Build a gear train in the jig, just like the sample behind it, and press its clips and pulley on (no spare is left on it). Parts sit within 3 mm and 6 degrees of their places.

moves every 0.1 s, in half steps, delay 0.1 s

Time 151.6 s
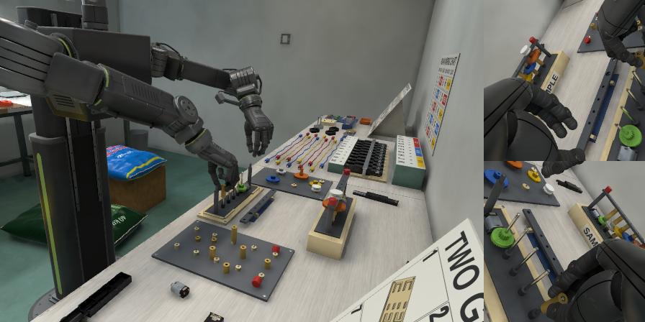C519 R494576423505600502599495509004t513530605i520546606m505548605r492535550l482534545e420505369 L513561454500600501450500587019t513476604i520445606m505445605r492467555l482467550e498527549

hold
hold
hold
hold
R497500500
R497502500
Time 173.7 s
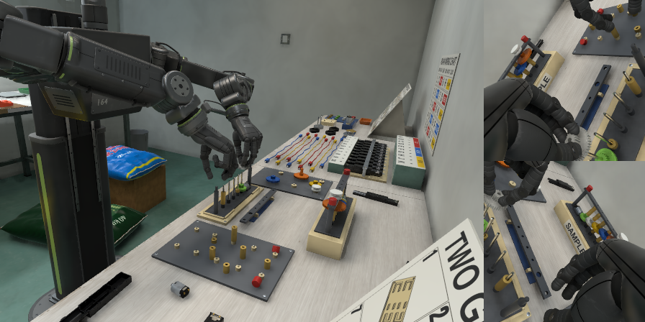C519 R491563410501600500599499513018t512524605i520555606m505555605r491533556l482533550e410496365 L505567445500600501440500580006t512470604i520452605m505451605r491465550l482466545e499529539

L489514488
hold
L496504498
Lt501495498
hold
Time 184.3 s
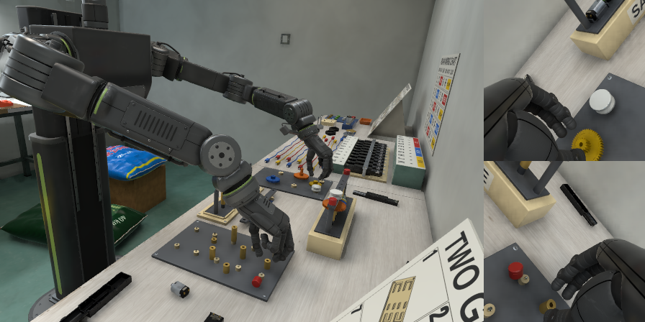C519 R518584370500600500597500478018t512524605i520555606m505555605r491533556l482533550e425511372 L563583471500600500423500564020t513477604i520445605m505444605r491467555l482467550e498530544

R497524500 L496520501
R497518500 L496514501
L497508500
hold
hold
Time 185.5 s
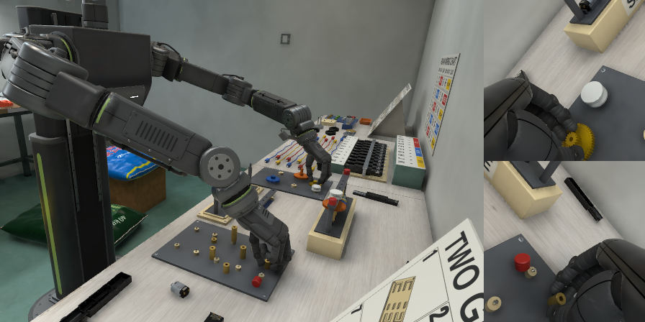C519 R518588369500600500597500478008t512530604i521549605m505551605r491533556l482533550e426513373 L562587471500600500423500564012t513473604i520448605m505448606r491467555l482467550e497532544

Rt500498500i500501500m500495500 Lt500496500i500505500m500506500
Rt501502499i500499499m500500499 Lt500501500i500505500m500502499
Rt501507498i499498499m500499499r500501498l500500499 Lt500497499i500501500m500502499
R498498501t501507498m500500499r500500497l500500498 Lt500492498i500501499m500503498r500499498l500500498
Rt500505499 Lt500492498m500502499r500500497
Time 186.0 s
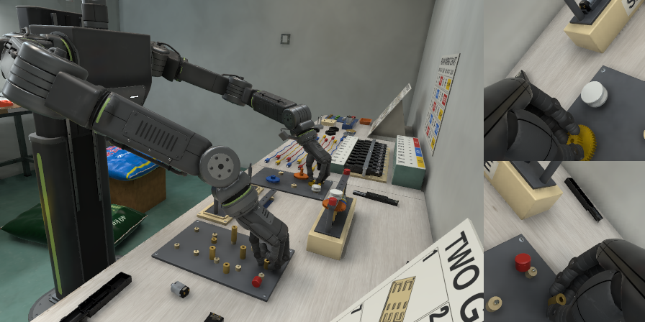C519 R518588369500600500597500478006t513530604i520548605m505548605r491534555l482533549e426513373 L562587471500600500423500564007t513472605i520452606m505453606r491467555l482467550e497532544

Rt500503499r500500498l501500498 Lt500494498m500503499l500500498
Rr500501498 Li499503499r500500498l500500498
hold
Ll500499499
hold
Lr500499499l500499499
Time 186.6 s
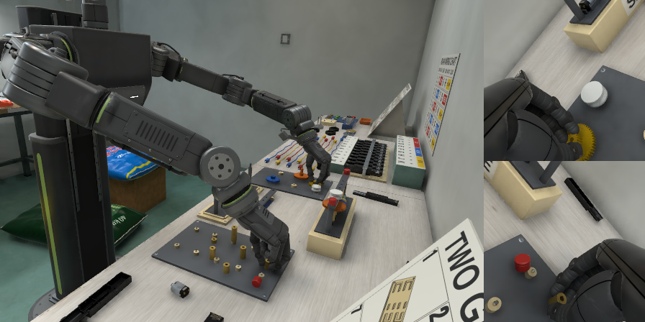C519 R518588369500600500597500478006t512530604i520548605m505549605r491534551l482533547e426513373 L562587471500600500423500564006t513471604i520451605m506453606r491466551l482466546e497532544

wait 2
R497494502 L497496500
R497490502 L498492501r500500499
R497482502 L497486500t501494498m500504498
R497474502 L497480500
R497464502 L497474500
R495454506 L496466501e506482501
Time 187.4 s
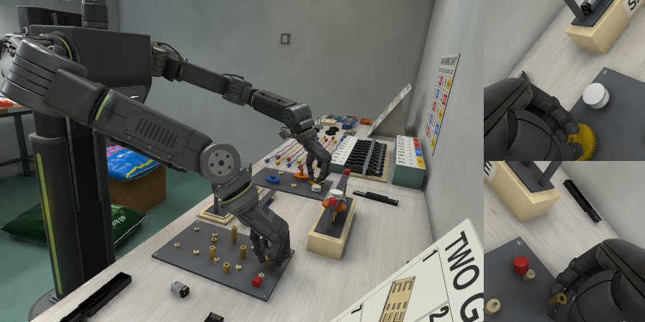C519 R518586370500600500597500478006t512530604i520548605m505549605r491534551l482533547e426512373 L562585471500600500423500564006t514470604i520451605m506454606r492466550l482466546e497532544

R488448521500498500500 L493460500t500493499l500500499e507478502
R482446536498494501500 L490456500e506478505
R475450551498492501500 L482454499500504500500
R469454560501490502500t499504499r500500499l500501499e480462490 L470458497500506500500
R465456568501488502500t499505499i500497499m500498499 L459460495500510500500
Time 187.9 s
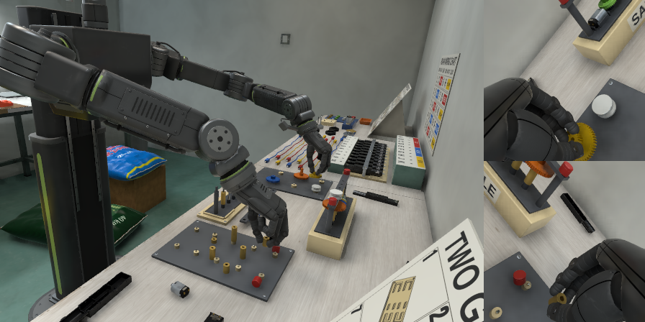C519 R516577374500600499598500479006t512530604i520548605m505549605r491534551l482533547e423506371 L561578471500600500424500564005t514470605i520451605m506454605r492466550l482466545e498528546

R462458570501486502500r500501499 L450464492500512500500
R462456573500486500500r500501499l500500499 L446468495501514502500
R464460576501486502500 L444470494501514502500
R468466578501488502500 L445470496501514502500
R473476582501488502500 L444468494500514500500
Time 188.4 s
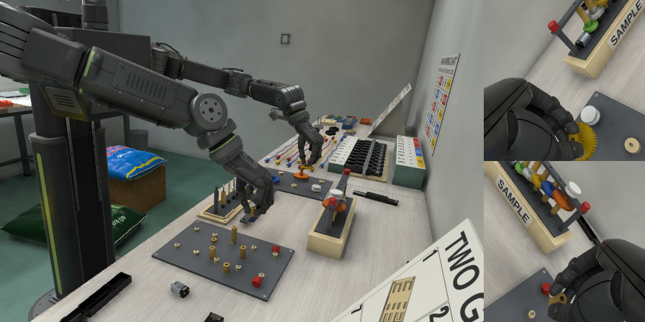C519 R510569387500600499599500488005t511531604i520548605m505549605r492535550l482534545e418499368 L553572469501600500429500570005t514470605i520451605m506454605r492466550l482466545e498526551

R477486584500490500500 L445468496500514500500
R480494587500490500500 L443468497500514500500
R481498589500492500500 L442474495501512502500
R482500590501492502500t502505498 L442478495501512502500i500502500m499502500r500499499
R499498498500500500500 L500500500500500500500t499501501i501500501m500500501r500501505l501501505
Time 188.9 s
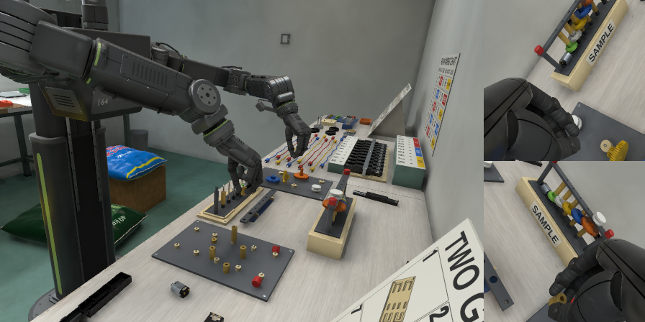C519 R506566402500600499600500494005t511531604i520548605m505549605r492535550l482534545e419497369 L542566468501600501435500576000t514465604i519454605m506457604r492466550l482466545e497524555

Lt499499501i501503501m500502501r500501506
R505498456 Lt499498501i500504501
Lt500497499i499502499m500502499r500500501l500500501
Lt500493497i499504498m500504498r500500498l500500498
Lt500495499m500502499
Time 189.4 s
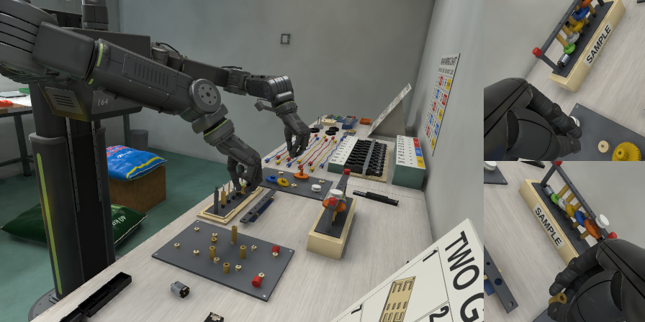C519 R506566402500600500600500494005t512531604i520548605m505549605r492535550l482534545e419497369 L543566468501600501435500576000t513465605i520457606m505458605r492466555l483467550e497525555

Lt500493498i500502499m499503499
L498498501m499502499r500499498l500499499
Lt500495499i500499500m500501500r500499499
Li500500499l500500501
Rt500504499 Lr500500501
Lt500497499i500499500
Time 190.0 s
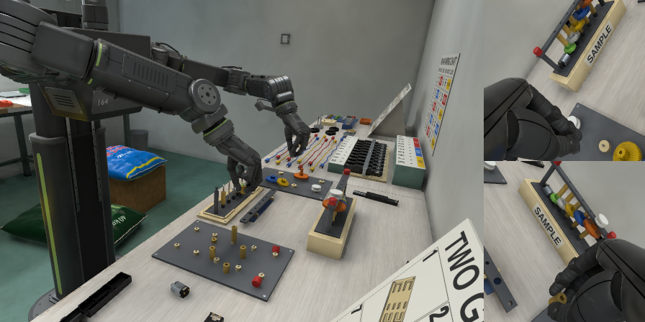C519 R506566402500600499600500494005t512531604i520548605m505549605r492535550l482534545e419497369 L543566468501600501435500576000t512465605i520459605m505458606r492466552l482466547e497525555

Lm500501499r500501502l500500501
Ll500500501
hold
Lt501496499
Li501500500
hold
hold
Lt500496499
Li499500500
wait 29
Rt502504499i499497499
